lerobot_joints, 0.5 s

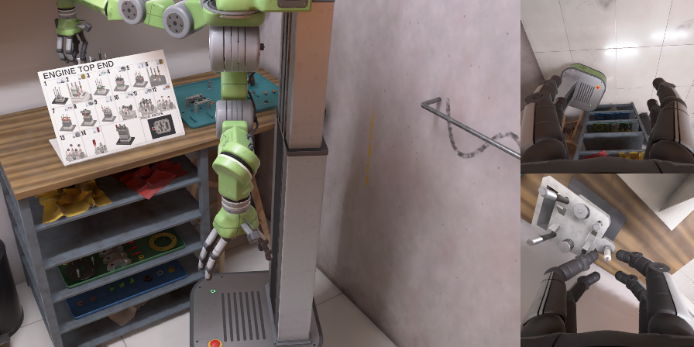R joints 33 59 22 19 44 -125 -53, 603 -538 1012, 0 0 -100, 44 90 0, 24, tips 18 -20 147, 18 20 146, -18 20 147, -18 -19 146. L joints 87 -63 95 75 129 137 -117, 96 468 924, 0 0 -100, 93 37 0, 126, tips 18 74 147, 18 -74 147, -18 -74 147, -18 74 147. Torso joints 734. Base. Camera 159 1439 1782, -10 -84 -54, -99 10 2
{"right_j1.pos": 33.1, "right_j2.pos": 59.4, "right_j3.pos": 21.8, "right_j4.pos": 19.3, "right_j5.pos": 44.0, "right_j6.pos": -125.5, "right_j7.pos": -53.1, "right_grip.pos": 19, "right_thumb_x.pos": 17.9, "right_thumb_y.pos": -20.1, "right_thumb_z.pos": 146.6, "right_index_x.pos": 18.4, "right_index_y.pos": 20.3, "right_index_z.pos": 146.2, "right_middle_x.pos": -18.4, "right_middle_y.pos": 19.7, "right_middle_z.pos": 146.8, "right_ring_x.pos": -18.4, "right_ring_y.pos": -19.3, "right_ring_z.pos": 146.2, "left_j1.pos": 87.2, "left_j2.pos": -62.9, "left_j3.pos": 94.8, "left_j4.pos": 75.3, "left_j5.pos": 128.6, "left_j6.pos": 136.7, "left_j7.pos": -116.9, "left_grip.pos": 100, "left_thumb_x.pos": 18.4, "left_thumb_y.pos": 74.0, "left_thumb_z.pos": 146.6, "left_index_x.pos": 18.4, "left_index_y.pos": -74.1, "left_index_z.pos": 146.5, "left_middle_x.pos": -18.4, "left_middle_y.pos": -74.1, "left_middle_z.pos": 146.5, "left_ring_x.pos": -18.4, "left_ring_y.pos": 74.1, "left_ring_z.pos": 146.5, "t1.pos": 734.3, "forward.pos": 0.0, "left.pos": 0.0, "turn_left.pos": 0.0}

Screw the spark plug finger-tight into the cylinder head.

{"right_j1.pos": 32.5, "right_j2.pos": 55.6, "right_j3.pos": 23.1, "right_j4.pos": 25.0, "right_j5.pos": 47.3, "right_j6.pos": -130.4, "right_j7.pos": -81.0, "right_grip.pos": 19, "right_thumb_x.pos": 18.9, "right_thumb_y.pos": -19.8, "right_thumb_z.pos": 146.5, "right_index_x.pos": 18.4, "right_index_y.pos": 20.4, "right_index_z.pos": 146.1, "right_middle_x.pos": -18.4, "right_middle_y.pos": 19.6, "right_middle_z.pos": 146.9, "right_ring_x.pos": -18.4, "right_ring_y.pos": -20.3, "right_ring_z.pos": 146.2, "left_j1.pos": 87.2, "left_j2.pos": -62.9, "left_j3.pos": 94.8, "left_j4.pos": 75.3, "left_j5.pos": 128.6, "left_j6.pos": 136.7, "left_j7.pos": -116.9, "left_grip.pos": 100, "left_thumb_x.pos": 18.4, "left_thumb_y.pos": 74.0, "left_thumb_z.pos": 146.6, "left_index_x.pos": 18.4, "left_index_y.pos": -74.1, "left_index_z.pos": 146.5, "left_middle_x.pos": -18.4, "left_middle_y.pos": -74.1, "left_middle_z.pos": 146.5, "left_ring_x.pos": -18.4, "left_ring_y.pos": 74.1, "left_ring_z.pos": 146.5, "t1.pos": 734.3, "forward.pos": 0.1, "left.pos": 0.0, "turn_left.pos": 0.0}
